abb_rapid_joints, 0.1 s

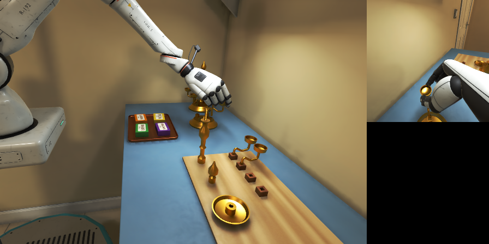R joints -17 36 96 -93 46 156, 820 84 131, 63 16 -76, 28 -96 3, 16, tips 21 42 176, 21 94 177, 9 64 89, -14 60 80, -31 60 72. Torso joints 505. Base. Camera 393 -678 392, 29 87 -39, 95 -30 5
MoveAbsJ [-16.9,35.7,96.1,-92.9,45.8,155.6], vmax, fine, tool0;
g_MoveTo 16.0;
Set_thumb [21.0,41.7,175.8];
Set_index [21.4,94.0,177.4];
Set_middle [9.1,64.1,89.2];
Set_ring [-14.2,60.4,79.8];
Set_little [-31.1,59.9,72.4];
Set_torso [505.0];
Set_base [0.0,0.0,0.0];

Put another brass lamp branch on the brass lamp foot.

MoveAbsJ [-17.3,36.7,96.0,-94.8,46.8,157.6], vmax, fine, tool0;
g_MoveTo 0.9;
Set_thumb [23.2,61.7,170.1];
Set_index [24.9,75.0,172.2];
Set_ring [-14.3,60.7,79.4];
Set_little [-30.2,59.1,72.4];
Set_base [0.0,0.1,0.0];
